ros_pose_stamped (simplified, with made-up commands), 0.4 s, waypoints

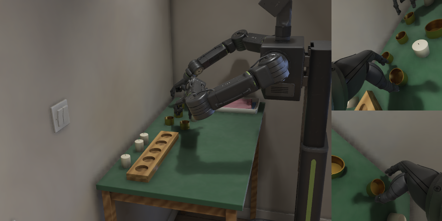R 617 -302 72, 0 0 -100, 100 3 0, 68, tips 13 -1 104, 20 79 107, 5 80 105, -8 34 55, -18 33 50. L 508 -24 73, 0 0 -100, -91 41 0, 67, tips 13 0 105, 19 -79 107, 5 -80 105, -8 -34 55, -18 -33 50. Base. Camera -8 1644 749, 32 -88 -35, -94 -33 -5
right_pose: {position: {x: 0.6173, y: -0.3024, z: 0.0719}, orientation: {x: -0.697, y: -0.717, z: -0.001, w: 0.001}}
right_gripper: {position: 0.0676}
right_thumb: {thumb_x: 0.0126, thumb_y: -0.0007, thumb_z: 0.1044}
right_index: {index_x: 0.0198, index_y: 0.0794, index_z: 0.1071}
right_middle: {middle_x: 0.0055, middle_y: 0.0796, middle_z: 0.1052}
right_ring: {ring_x: -0.0084, ring_y: 0.0338, ring_z: 0.0552}
right_little: {little_x: -0.0179, little_y: 0.0327, little_z: 0.0499}
left_pose: {position: {x: 0.5084, y: -0.0244, z: 0.0729}, orientation: {x: 0.542, y: -0.840, z: 0.002, w: 0.001}}
left_gripper: {position: 0.0672}
left_thumb: {thumb_x: 0.0128, thumb_y: 0.0004, thumb_z: 0.1049}
left_index: {index_x: 0.0195, index_y: -0.0790, index_z: 0.1072}
left_middle: {middle_x: 0.0051, middle_y: -0.0797, middle_z: 0.1052}
left_ring: {ring_x: -0.0084, ring_y: -0.0336, ring_z: 0.0552}
left_little: {little_x: -0.0183, little_y: -0.0329, little_z: 0.0501}
base: {forward: 0.0000, left: 0.0000, turn_left: 0.000}

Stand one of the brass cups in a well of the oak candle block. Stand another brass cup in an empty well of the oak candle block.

right_pose: {position: {x: 0.6167, y: -0.3021, z: 0.0332}, orientation: {x: -0.704, y: -0.711, z: -0.001, w: 0.001}}
right_gripper: {position: 0.0680}
right_thumb: {thumb_x: 0.0126, thumb_y: -0.0010, thumb_z: 0.1045}
right_index: {index_x: 0.0196, index_y: 0.0829, index_z: 0.1054}
right_middle: {middle_x: 0.0054, middle_y: 0.0791, middle_z: 0.1052}
right_ring: {ring_x: -0.0085, ring_y: 0.0339, ring_z: 0.0548}
right_little: {little_x: -0.0176, little_y: 0.0331, little_z: 0.0499}
left_pose: {position: {x: 0.5079, y: -0.0244, z: 0.0344}, orientation: {x: 0.542, y: -0.840, z: 0.002, w: 0.001}}
left_gripper: {position: 0.0674}
left_thumb: {thumb_x: 0.0128, thumb_y: 0.0005, thumb_z: 0.1040}
left_index: {index_x: 0.0203, index_y: -0.0826, index_z: 0.1049}
left_middle: {middle_x: 0.0051, middle_y: -0.0787, middle_z: 0.1052}
left_little: {little_x: -0.0181, little_y: -0.0330, little_z: 0.0502}
